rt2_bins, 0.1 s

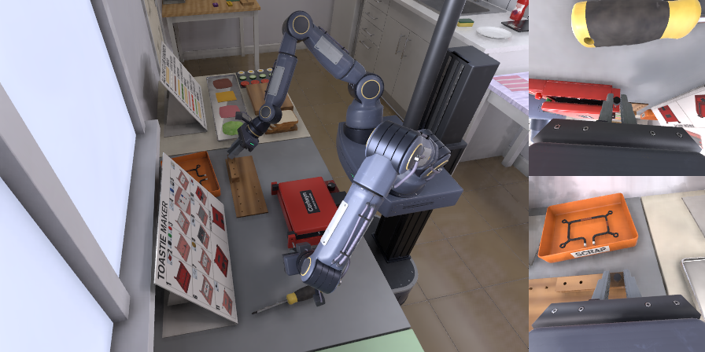R 595 -167 870, 71 1 -71, 1 -100 0, 24. L 470 336 880, 0 -71 -70, 100 1 0, 12. Base. Camera 662 840 1691, -14 -71 -69, -98 20 -1

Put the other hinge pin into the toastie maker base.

0 128 128 127 128 128 128 199 128 128 128 128 128 128 255 128 128 128
